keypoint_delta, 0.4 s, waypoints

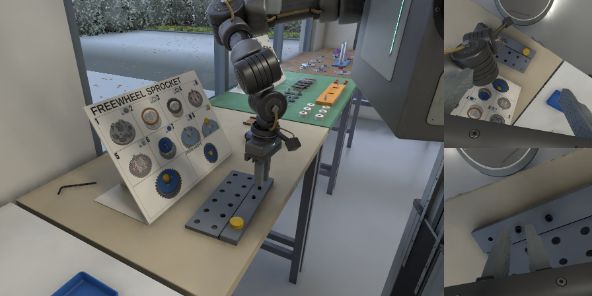R 104 428 662, 0 100 0, -58 0 -82, 20. L 90 13 566, 0 100 0, -19 0 -98, 110. Base. Camera 1358, 0 45 89, 100 0 0

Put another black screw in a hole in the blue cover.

R501522500499499501499499501 L500500499 B500500500
